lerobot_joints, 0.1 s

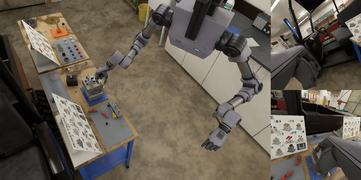R joints -19 26 119 -4 -71 91, 403 -420 225, 34 23 -91, 39 -91 -9, 15, tips 15 25 125, 22 68 126, 5 44 74, -11 40 66, -27 38 59. L joints -24 41 123 23 -36 23, 436 359 270, 32 -14 -94, -94 9 -34, 0, tips 21 -44 80, 20 -47 125, 5 -44 74, -11 -40 66, -27 -37 60. Torso joints 671. Base. Camera 1035 189 1256, -55 -29 -78, -56 83 9
{"right_j1.pos": -18.7, "right_j2.pos": 26.1, "right_j3.pos": 118.7, "right_j4.pos": -4.4, "right_j5.pos": -71.5, "right_j6.pos": 91.0, "right_grip.pos": 16, "right_thumb_x.pos": 14.6, "right_thumb_y.pos": 25.4, "right_thumb_z.pos": 124.6, "right_index_x.pos": 22.3, "right_index_y.pos": 67.6, "right_index_z.pos": 125.8, "right_middle_x.pos": 5.0, "right_middle_y.pos": 43.7, "right_middle_z.pos": 73.8, "right_ring_x.pos": -11.3, "right_ring_y.pos": 40.3, "right_ring_z.pos": 65.7, "right_little_x.pos": -27.0, "right_little_y.pos": 37.6, "right_little_z.pos": 59.3, "left_j1.pos": -24.4, "left_j2.pos": 41.0, "left_j3.pos": 123.2, "left_j4.pos": 23.1, "left_j5.pos": -35.8, "left_j6.pos": 23.2, "left_grip.pos": 0, "left_thumb_x.pos": 21.1, "left_thumb_y.pos": -44.3, "left_thumb_z.pos": 80.3, "left_index_x.pos": 20.4, "left_index_y.pos": -47.4, "left_index_z.pos": 124.6, "left_middle_x.pos": 5.0, "left_middle_y.pos": -43.5, "left_middle_z.pos": 74.1, "left_ring_x.pos": -11.3, "left_ring_y.pos": -40.2, "left_ring_z.pos": 66.1, "left_little_x.pos": -26.9, "left_little_y.pos": -37.2, "left_little_z.pos": 59.9, "t1.pos": 670.9, "forward.pos": 0.0, "left.pos": 0.0, "turn_left.pos": 0.0}

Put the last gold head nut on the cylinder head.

{"right_j1.pos": -17.0, "right_j2.pos": 24.8, "right_j3.pos": 118.1, "right_j4.pos": -0.1, "right_j5.pos": -68.0, "right_j6.pos": 81.4, "right_grip.pos": 16, "right_thumb_x.pos": 14.8, "right_thumb_y.pos": 25.3, "right_thumb_z.pos": 124.6, "right_index_x.pos": 21.9, "right_index_y.pos": 67.7, "right_index_z.pos": 125.8, "right_middle_x.pos": 5.0, "right_middle_y.pos": 43.7, "right_middle_z.pos": 74.0, "right_ring_x.pos": -11.5, "right_ring_y.pos": 40.2, "right_ring_z.pos": 65.8, "right_little_x.pos": -27.4, "right_little_y.pos": 37.9, "right_little_z.pos": 59.6, "left_j1.pos": -24.5, "left_j2.pos": 41.1, "left_j3.pos": 123.2, "left_j4.pos": 23.2, "left_j5.pos": -35.7, "left_j6.pos": 23.2, "left_grip.pos": 0, "left_thumb_x.pos": 21.1, "left_thumb_y.pos": -44.8, "left_thumb_z.pos": 80.7, "left_index_x.pos": 20.5, "left_index_y.pos": -47.3, "left_index_z.pos": 125.0, "left_middle_x.pos": 5.0, "left_middle_y.pos": -43.5, "left_middle_z.pos": 74.0, "left_ring_x.pos": -11.3, "left_ring_y.pos": -40.2, "left_ring_z.pos": 66.0, "left_little_x.pos": -27.0, "left_little_y.pos": -37.2, "left_little_z.pos": 59.8, "t1.pos": 670.9, "forward.pos": 0.0, "left.pos": 0.0, "turn_left.pos": 0.0}
